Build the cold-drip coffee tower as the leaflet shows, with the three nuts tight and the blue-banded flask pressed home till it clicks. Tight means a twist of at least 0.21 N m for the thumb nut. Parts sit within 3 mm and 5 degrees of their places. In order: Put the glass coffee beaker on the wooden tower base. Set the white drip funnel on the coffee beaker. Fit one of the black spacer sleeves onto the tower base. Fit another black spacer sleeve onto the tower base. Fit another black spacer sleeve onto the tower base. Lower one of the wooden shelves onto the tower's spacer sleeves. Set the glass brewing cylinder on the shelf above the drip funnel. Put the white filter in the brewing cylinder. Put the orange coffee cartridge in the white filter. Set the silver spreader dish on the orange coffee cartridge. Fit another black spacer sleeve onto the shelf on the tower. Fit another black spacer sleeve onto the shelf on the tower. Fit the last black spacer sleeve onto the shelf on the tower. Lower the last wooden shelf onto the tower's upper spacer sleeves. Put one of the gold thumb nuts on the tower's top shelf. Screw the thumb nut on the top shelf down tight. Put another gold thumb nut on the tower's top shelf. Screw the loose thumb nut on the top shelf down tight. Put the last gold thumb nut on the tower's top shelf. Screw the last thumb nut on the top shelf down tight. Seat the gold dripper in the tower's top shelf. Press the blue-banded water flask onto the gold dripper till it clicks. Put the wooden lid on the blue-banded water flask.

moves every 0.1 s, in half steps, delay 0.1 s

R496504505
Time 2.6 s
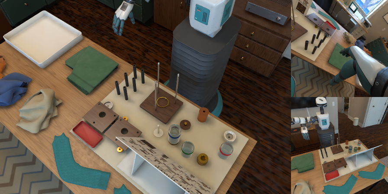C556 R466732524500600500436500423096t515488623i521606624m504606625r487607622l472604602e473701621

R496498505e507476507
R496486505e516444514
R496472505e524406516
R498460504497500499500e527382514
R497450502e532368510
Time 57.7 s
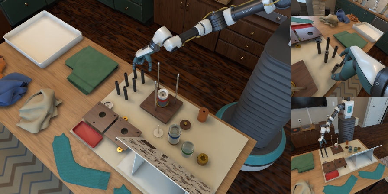C556 R486767478495594466401500515048t515505625i515592626m506544574r490540566l478539559e590723521

Rt500512500i500488500
Rt500501500i500495500
Rt501503500i501495500r500500499
Rt500501500i500495500r499500500
hold
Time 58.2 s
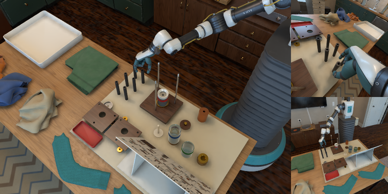C556 R486771478495594466401500515033t515514625i515579625m506544574r490540566l478539559e590724519

Rt500504500i500495500
Rt500505500i500495500
Rt500505500i500495500r501500500
Rt500505500i500495500
Rt500505500i500495500
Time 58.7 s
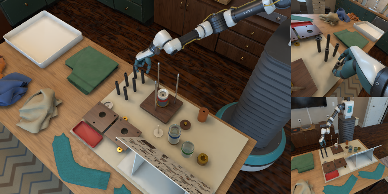C556 R486771478495594466401500515023t515520625i515572626m506544574r490540566l478539559e590724519

Rt500505500i500494500
Rt500505500i500494500
Rt500506500i500494500
Rt500506500i500494500
Rt499506500i500494500
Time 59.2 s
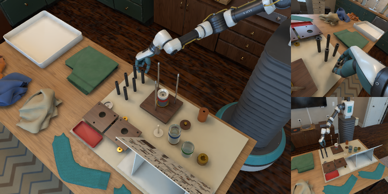C556 R486771478495594466401500515011t515527625i516564626m506544574r491540566l478539559e590724519

Rt500506500i501494500
Rt500503499i500497499
Rt501509497i501491497m500500499r500500499l501500499
Rt501515495i502485494m501500497r500500497l501500497
Rt502518494i503483493
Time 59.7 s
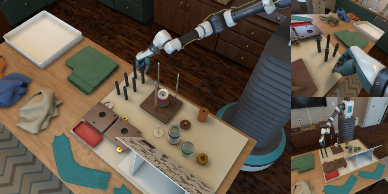C556 R486771478495594466401500515005t515531625i516559626m506544574r491540566l479539559e590724519

Rm500500497r500500497
Rt502518494i503483494m500500497r499500497l500500498
Rm500500497l500500498
Rm500500497r500500497l500501498
hold
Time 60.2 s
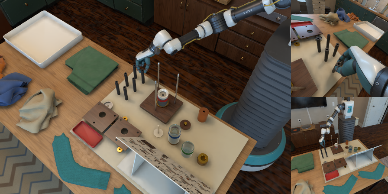C556 R486771478495594466401500515004t515533624i516559626m507544569r490540561l479539555e590724519

Rt503518494i503482493m500500497r500501497l500501498
hold
R504490501
R504466501m500500497r500501498l500501498
R504442501
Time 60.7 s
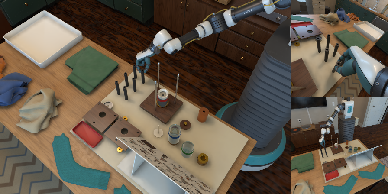C556 R487770478495594466401500515004t515533624i516559626m507544565r490541558l478541553e590724520

R508432490504504500500
R516432476510510497500m500501499r500501499
R518424453511516498500
R517418438513522499500
R513410432511526500500
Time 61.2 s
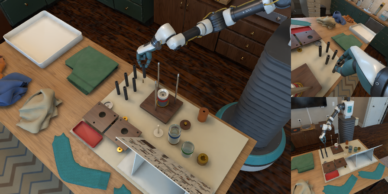C556 R489752472493596473403500524004t515533624i516559626m507545563r490542556l478542551e588722519

R512404434508528501500
R513406437504528500500
R517408438500528500500
R521408438499526502500
R526408437497524501500t504518494r499501500
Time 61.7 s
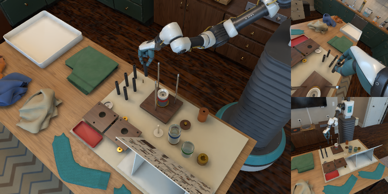C556 R492729456487597479412498548004t515533624i516559626m507545563r490542556l478542551e585720490

R528408438497524501500
R530408437496524500500
R533412435496522500500
R533416435495522502500
R534426432493522506500
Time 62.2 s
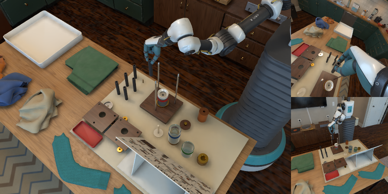C556 R499706439481596479424499565004t516533624i516559626m507545563r490543556l478542551e585708465

R535444434493520508500
R527474452493516506500
R514500473
R505508491497504501500
hold
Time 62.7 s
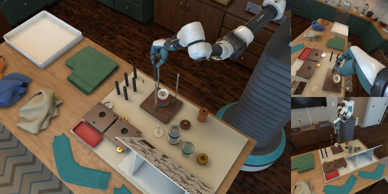C556 R504698426474594478434500575004t516533624i516559626m507545563r490543556l478542551e589700452

R504498501500500500500
hold
hold
hold
R504496500
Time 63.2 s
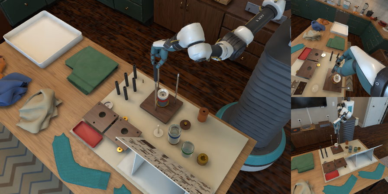C556 R504698426474594478434500576004t516533624i516559626m507545563r490543556l478542551e590700451

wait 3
R506500500504500501500
R506504500506500502500
R504508500
R502508501
R504508501
